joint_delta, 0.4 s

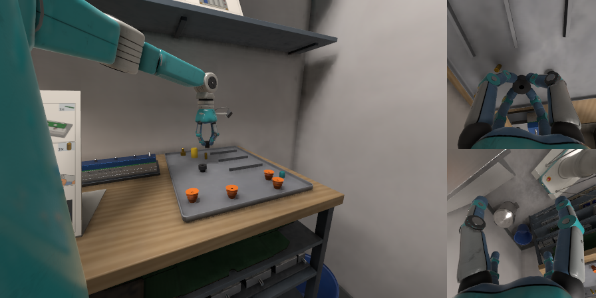R joints 85 54 -69 103 -83 92 158, 448 -181 1045, 0 0 -100, 0 100 0, 126, tips 0 -73 123, 72 0 123, 0 72 123, -72 0 123. L joints 77 76 -90 54 109 -78 97, 502 606 974, 0 0 -100, 28 -96 0, 24, tips 0 19 122, 19 0 122, 0 -18 122, -19 0 122. Torso joints 476. Base. Head 50 15. Camera 137 72 1118, 62 74 -26, 77 -64 0

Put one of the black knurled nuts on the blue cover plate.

Rt500500500i500500500m500500500 L512660506675486491662485t500488494i480500490m500520490r520500490 B500500500
